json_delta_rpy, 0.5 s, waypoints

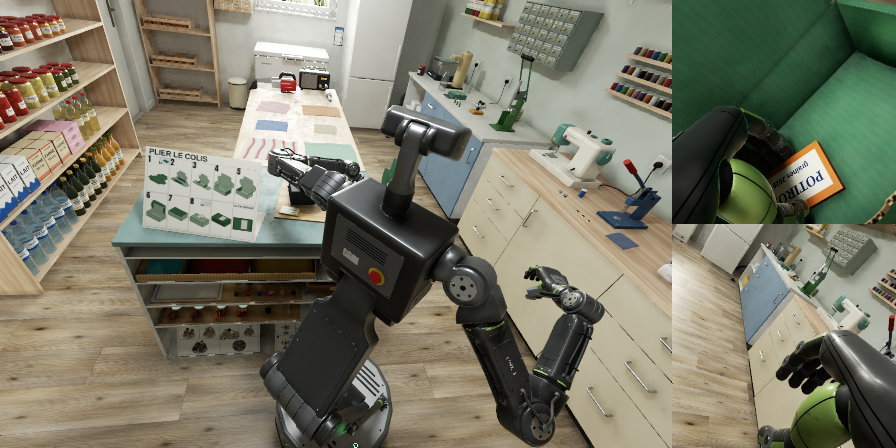R 390 -343 1013, 37 21 -91, 78 45 42, 47, tips 15 16 125, 21 77 125, 4 78 125, -12 78 121, -28 80 109. L 419 316 884, 0 1 -100, -63 78 1, 41, tips 15 -18 124, 21 -74 125, 5 -74 126, -13 -72 121, -28 -69 109. Base. Camera -546 -271 1701, 61 47 -63, 68 -72 12

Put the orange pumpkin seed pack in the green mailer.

{"right": {"position": {"x": 1.0, "y": 0.7, "z": -0.1}, "rotation": {"roll": 0.0, "pitch": 0.1, "yaw": 0.0}, "thumb": {"thumb_x": 0.1, "thumb_y": 0.3, "thumb_z": -0.8}, "middle": {"middle_x": 0.1, "middle_y": -0.7, "middle_z": 0.0}, "ring": {"ring_x": 0.0, "ring_y": -0.3, "ring_z": -0.1}, "little": {"little_x": 0.1, "little_y": 0.1, "little_z": 0.0}}, "left": {"position": {"x": -0.3, "y": 0.7, "z": -5.8}, "rotation": {"roll": -0.4, "pitch": 0.1, "yaw": 0.0}, "grip": 0.74, "thumb": {"thumb_x": 0.0, "thumb_y": 18.4, "thumb_z": -0.3}, "index": {"index_x": 0.0, "index_y": -12.2, "index_z": -0.1}, "middle": {"middle_x": 0.0, "middle_y": -12.3, "middle_z": -0.1}, "ring": {"ring_x": 0.0, "ring_y": -14.9, "ring_z": 0.0}, "little": {"little_x": 0.9, "little_y": -18.7, "little_z": -0.2}}, "base": {"forward": -0.2, "left": 0.0, "turn_left": 0.0}}
